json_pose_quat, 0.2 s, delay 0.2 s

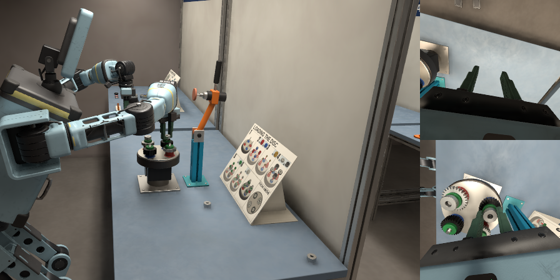R 567 53 210, 0 1 -100, 91 41 1, 29. L 445 327 254, 0 -1 -100, 13 99 -1, 48. Base. Camera 118 -1413 719, 39 86 -32, 92 -39 6
{"right": {"position": [0.567, 0.053, 0.210], "rotation": [0.000, 0.545, 0.839, 0.003], "gripper": 0.029}, "left": {"position": [0.445, 0.327, 0.254], "rotation": [0.003, 0.064, 0.998, -0.004], "gripper": 0.048}, "base": [0.000, 0.000, 0.000]}

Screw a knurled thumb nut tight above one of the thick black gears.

{"right": {"position": [0.567, 0.051, 0.211], "rotation": [-0.001, 0.841, 0.542, 0.002], "gripper": 0.000}}
